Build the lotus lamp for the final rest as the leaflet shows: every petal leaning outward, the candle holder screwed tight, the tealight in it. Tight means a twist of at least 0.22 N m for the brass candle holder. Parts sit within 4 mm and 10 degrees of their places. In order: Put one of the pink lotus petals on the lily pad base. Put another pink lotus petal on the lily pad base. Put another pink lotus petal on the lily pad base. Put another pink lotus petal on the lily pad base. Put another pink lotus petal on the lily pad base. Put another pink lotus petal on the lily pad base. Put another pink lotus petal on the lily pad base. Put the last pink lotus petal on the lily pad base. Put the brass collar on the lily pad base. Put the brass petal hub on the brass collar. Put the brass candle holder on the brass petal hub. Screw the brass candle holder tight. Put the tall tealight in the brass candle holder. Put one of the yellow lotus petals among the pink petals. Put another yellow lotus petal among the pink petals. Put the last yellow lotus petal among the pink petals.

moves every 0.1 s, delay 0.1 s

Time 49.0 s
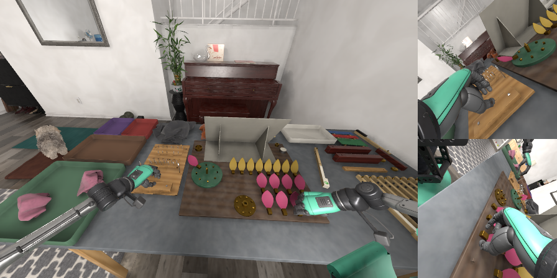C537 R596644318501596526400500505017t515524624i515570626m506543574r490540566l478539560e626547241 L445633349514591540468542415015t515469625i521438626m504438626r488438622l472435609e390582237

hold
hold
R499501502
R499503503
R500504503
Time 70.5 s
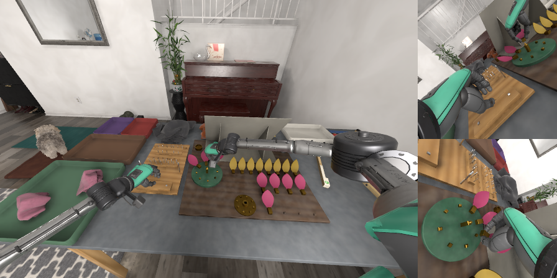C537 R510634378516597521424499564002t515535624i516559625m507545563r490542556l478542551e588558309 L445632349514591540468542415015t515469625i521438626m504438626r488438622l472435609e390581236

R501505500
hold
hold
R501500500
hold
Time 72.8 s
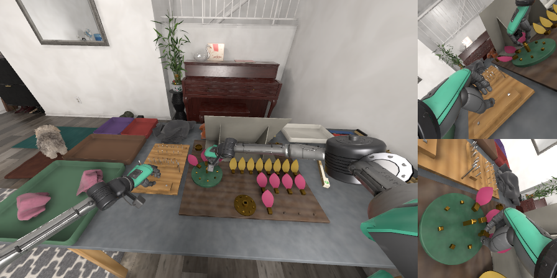C537 R510638379518596522425499566002t515535624i516559625m507545563r490542556l478542551e585561309 L445632349514591540468542415015t515469625i521438626m504438626r488438622l472435609e390581236

R501501499
hold
hold
hold
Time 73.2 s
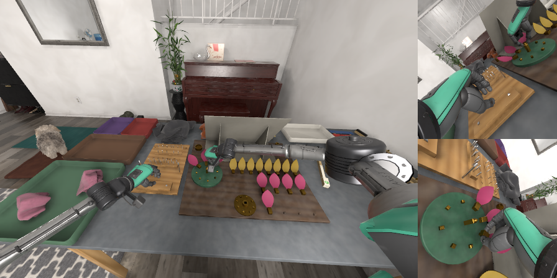C537 R510639379518596522425499566002t515535624i516559625m507545563r490543556l478542551e585561309 L445632349514591540468542415015t515469625i521438626m504438626r488438622l472435609e390581236

hold
R499499500
hold
hold
R500499500
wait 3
R501500499
R501501500
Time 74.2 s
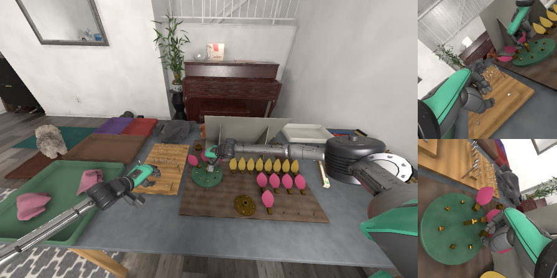C537 R510639379518596522425499566002t515535624i516559625m507545563r490543556l478542551e585561309 L445632349514591540468542415015t515469625i521438626m504438626r488438622l472435609e390581236

R500502500
hold
R500501499
hold
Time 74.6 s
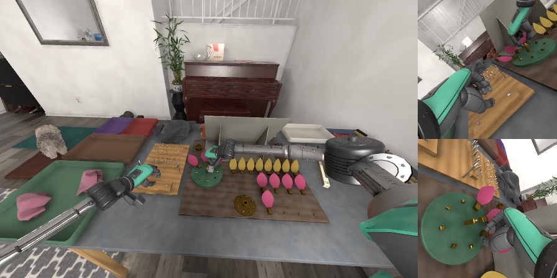C537 R510640379518596522425499566002t515535624i516559625m507545563r490543556l478542551e585561309 L445632349514591540468542415015t515469625i521438626m504438626r488438622l472435609e390581236

hold
hold
R500501500
R500503500
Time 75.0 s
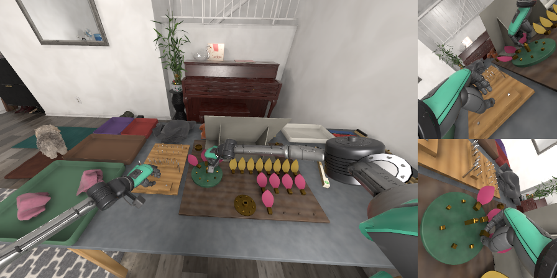C537 R510640379518596522425499566002t515535624i516559625m507545563r490543556l478542551e585561309 L445632349514591540468542415015t515469625i521438626m504438626r488438622l472435609e390581236

R500503500
R500503500e497498501
R500504500
R500503500
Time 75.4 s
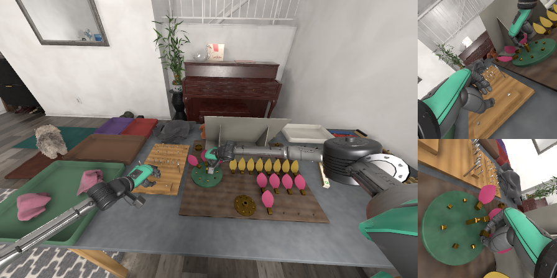C537 R510642379518596522425499566002t515535624i516559625m507545563r490543556l478542551e584562310 L445633349514591540468542415015t515469625i521438626m504438626r488438622l472435609e390582237

hold
R500503500
R500501500
R500500500
hold
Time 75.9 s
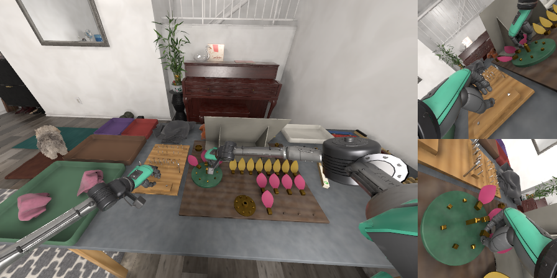C537 R510642379518596522425499566002t515535624i516559625m507545563r490543556l478542551e584562310 L445633349514591540468542415015t515469625i521438626m504438626r488438622l472435609e390582237

R500500500
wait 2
Rt501510497i501490497
Rt500501500i500500501
Rt500499500i500501500
Rt500499500i500501500
Rt500498500i500502499
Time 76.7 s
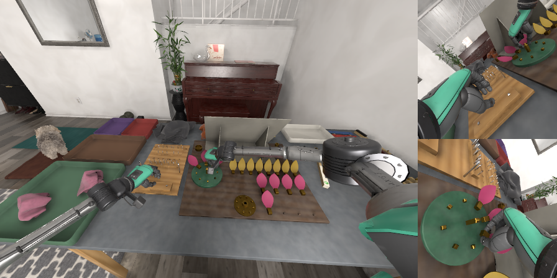C537 R510642379518596522425499566005t515532624i516560626m507545563r490543556l478542551e584562310 L445633349514591540468542415015t515469625i521438626m504438626r488438622l472435609e390582237

Rt500498500i499503500
Rt500491500i499509500m500498503r500499502l500499501
Rt500490500m500497505r500498506l501498505
Rt500490500m500499507r500499505l500499504
Rt500493500l500499503
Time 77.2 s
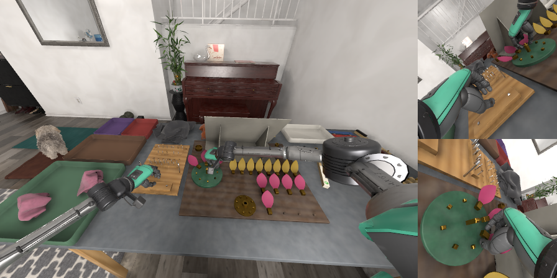C537 R510642379518596522425499566015t515525624i515569625m507542567r490541560l478540554e584562310 L445633349514591540468542415015t515469625i521438626m504438626r488438622l472435609e390582237

Rt501495500m500500503r500500502l500500502
Rt501497500m500500502r500500502
R500495500t501500500i501499500m499501504r500499504l501499504
R500486500t501507500i501494499m499501502r500499502l501500502
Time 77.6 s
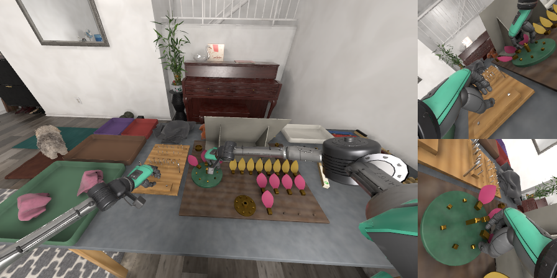C537 R510642379518596522425499566021t515520624i515570625m507542571r490541563l478540557e584562310 L445633349514591540468542415015t515469625i521438626m504438626r488438622l472435609e390582237

R502475498t500513498i501489497m500501499r500500499l501500499
R505466494500498500500t501518496i502484495m500500497r500500497
R511463489499496500500t499498501i499506501m500500502r500500502l500500501
R516464482499494500500m500500502r500500502
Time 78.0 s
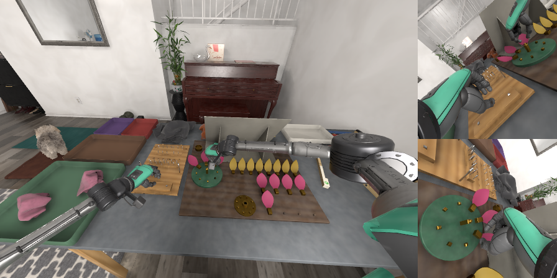C537 R511630378518596523424499565001t516534622i517557622m506543571r490540563l479539557e591556308 L445633349514591540468542415015t515469625i521438626m504438626r488438622l472435609e390582237

R521470477499493500500m500500502r500500502
R524478473499491500500m500500501r500500501
R527488471499490500500
R529496469499490500500
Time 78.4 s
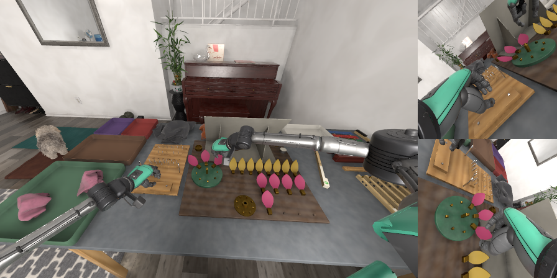C537 R519620369515596524418499557017t515524625i515570625m506543574r490540566l479539559e601551301 L445633349514591540468542415015t515469625i521438626m504438626r488438622l472435609e390582237

R532501467499489500500
R534502466499489500500
R534500466499489500500
R533499466499489500500
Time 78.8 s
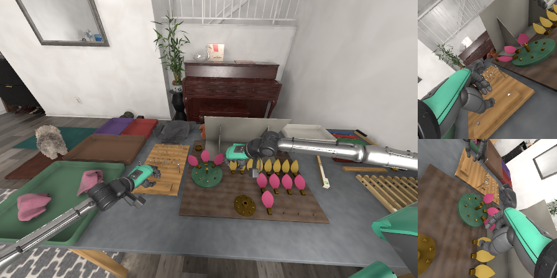C537 R532619355512596526410499544017t515524625i515570625m506543574r490540566l479539559e614547286 L445633349514591540468542415015t515469625i521438626m504438626r488438622l472435609e390582237

R533499466498489500500
R534500466498489500500e517492456
R534502466499489500500e515494455
R534503467499489500500e511494456
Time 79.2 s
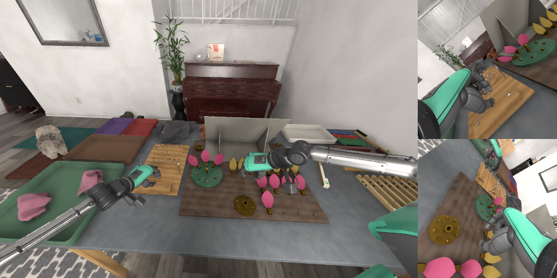C537 R548617338507596526404500526017t515524625i515570625m506543574r490540566l479539559e625542263 L445632349514591540468542415015t515469625i521438626m504438626r488438622l472435609e390581236

R531507470499490500500
R527517474499491500500
R523527477499492500500
R519532480499493500500
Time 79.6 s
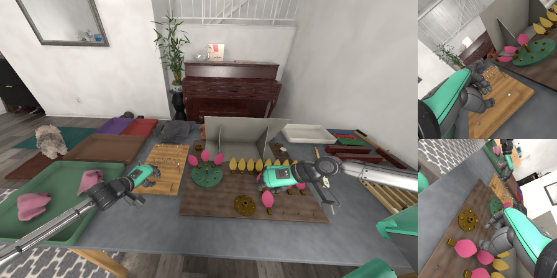C537 R560623326503596527401500512017t515524625i515570625m506543574r490540566l479539559e626540251 L445633349514591540468542415015t515469625i521438626m504438626r488438622l472435609e390581237

R514536485499495499500
R508538492
R503534497
R501524499
